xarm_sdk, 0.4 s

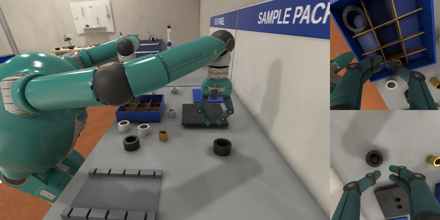R 641 -309 958, -1 1 -100, -89 45 1, 17, tips 0 -18 145, 12 17 147, -12 17 147. L 378 3 939, 0 1 -100, 79 -61 0, 12, tips 0 15 145, 12 -14 146, -12 -14 146. Base. Camera 412 -782 1247, 13 89 -43, 98 -17 -5
right.set_servo_cartesian([640.8, -308.9, 958.2, 179.5, 0.1, -117.0])
right.set_gripper_position(117)
right.move_thumb(0.0, -17.6, 145.2)
right.move_index(11.5, 16.9, 146.5)
right.move_middle(-11.5, 16.7, 146.9)
left.set_servo_cartesian([378.5, 2.5, 938.5, -179.9, -0.3, 52.2])
left.set_gripper_position(80)
left.move_thumb(0.0, 15.0, 145.1)
left.move_index(11.5, -13.8, 146.3)
left.move_middle(-11.5, -14.0, 146.3)
base.move(0.0, 0.0, 0.0)

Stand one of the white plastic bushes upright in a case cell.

right.set_servo_cartesian([653.5, -331.0, 955.9, 180.1, 0.1, -107.2])
right.set_gripper_position(116)
right.move_thumb(0.0, -17.5, 145.2)
right.move_index(11.5, 17.3, 147.2)
right.move_middle(-11.5, 16.6, 147.0)
left.set_servo_cartesian([335.6, -65.8, 932.2, -180.2, 0.2, 47.2])
left.move_thumb(0.0, 14.4, 145.5)
left.move_index(11.5, -13.9, 146.2)
left.move_middle(-11.5, -14.1, 146.2)
base.move(0.0, 0.1, 0.0)
